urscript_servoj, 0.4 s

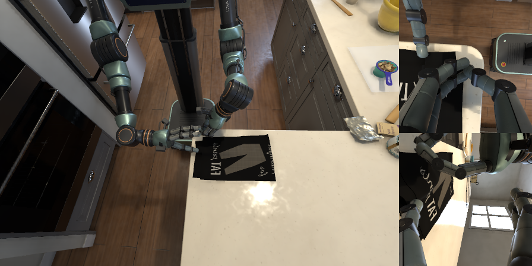R joints 47 -15 21 77 -73 -111, 592 161 1018, -1 99 -13, -4 13 99, 126, tips 0 -75 145, 12 74 147, -12 74 147. L joints 19 9 92 39 -106 10, 519 184 966, 4 -47 -88, -100 -2 -3, 0, tips 0 5 144, 12 -2 146, -12 -2 146. Torso joints 828. Camera 859 242 1586, -47 -11 -88, -6 99 -9
servoj([0.8185, -0.2687, 0.3750, 1.3386, -1.2817, -1.9394]) # right
rq_move(0) # right
set_thumb([0.000, -0.075, 0.145]) # right
set_index([0.012, 0.074, 0.147]) # right
set_middle([-0.012, 0.074, 0.147]) # right
servoj([0.3340, 0.1649, 1.6040, 0.6776, -1.8520, 0.1801]) # left
rq_move(255) # left
set_thumb([0.000, 0.005, 0.144]) # left
set_index([0.012, -0.002, 0.146]) # left
set_middle([-0.012, -0.002, 0.146]) # left
set_torso([0.828])

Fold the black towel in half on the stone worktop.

servoj([0.8044, -0.2691, 0.3880, 1.3420, -1.2725, -1.9414]) # right
set_thumb([0.000, -0.076, 0.145]) # right
set_thumb([0.000, 0.000, 0.142]) # left
set_index([0.012, 0.002, 0.144]) # left
set_middle([-0.012, 0.002, 0.145]) # left
